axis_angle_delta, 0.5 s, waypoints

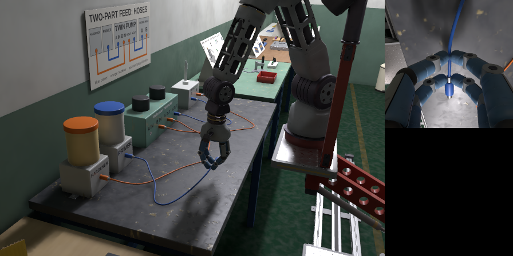R 551 289 74, 1 -1 -100, 100 -5 1, 0, tips 18 -7 148, 18 9 148, -18 10 147, -18 -10 146. Base. Camera 281 1323 654, 29 -87 -39, -94 -33 4

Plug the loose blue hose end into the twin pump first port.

position: 4.8 -10.4 0.3; rotation: -0.03 0.00 1.00 32.3; gripper: 0.0; thumb: 0.0 0.8 -0.4; index: 0.0 -1.0 -0.4; middle: 0.0 -0.6 -0.2; ring: 0.0 0.6 -0.2
base: 0.0 0.0 0.0
